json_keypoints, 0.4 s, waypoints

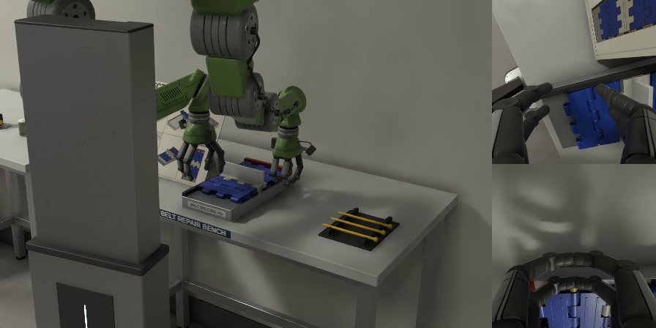R 609 -165 36, 0 0 -100, -98 20 0, 0, tips 18 -5 129, 18 4 129, -18 5 130, -18 -4 130. L 473 53 91, 0 0 -100, 88 -47 0, 60, tips 18 38 146, 18 -38 147, -18 -44 147, -18 60 147. Base. Camera -1158 -752 795, 87 35 -35, 38 -92 1
{"right": {"points": [609.6, -165.1, 155.7, 619.1, -166.7, 35.7, 599.5, -162.8, 35.7], "thumb": [18.4, -5.2, 129.2], "index": [18.4, 4.4, 129.3], "middle": [-18.4, 5.5, 129.9], "ring": [-18.4, -4.2, 130.2]}, "left": {"points": [472.4, 52.6, 210.5, 508.2, 34.0, 90.7, 437.9, 71.4, 90.4], "thumb": [18.0, 37.6, 146.4], "index": [18.4, -38.1, 146.5], "middle": [-18.4, -44.3, 146.7], "ring": [-18.4, 60.4, 147.1]}, "base": [0.0, 0.0, 0.000]}

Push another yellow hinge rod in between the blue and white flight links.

{"right": {"points": [590.0, -225.1, 167.9, 606.2, -228.2, 47.9, 573.2, -221.6, 48.0], "thumb": [18.4, -16.0, 131.1], "index": [18.4, 15.3, 131.0], "middle": [-18.4, 15.5, 130.5], "ring": [-18.4, -15.6, 130.8]}, "left": {"points": [472.4, 53.0, 210.5, 508.0, 34.5, 90.7, 438.0, 71.8, 90.3], "thumb": [18.5, 38.0, 146.7], "index": [18.4, -38.1, 147.2], "middle": [-18.4, -44.0, 146.7], "ring": [-18.4, 60.6, 147.0]}, "base": [0.1, 0.0, 0.000]}
